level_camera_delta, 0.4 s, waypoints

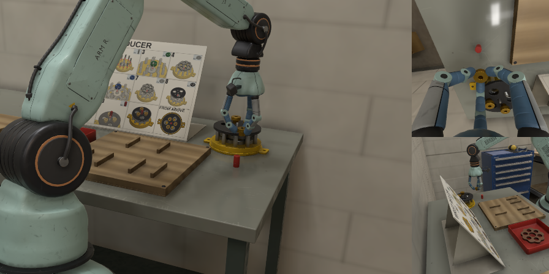R 112 316 1069, 0 100 0, -54 0 84, 22, tips 0 -19 146, 17 9 146, -16 9 146. Base. Camera 409, 2 31 95, 100 -6 0

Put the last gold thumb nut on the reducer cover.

R484474554500404500485t500511495i485492492m516492492 B500500500
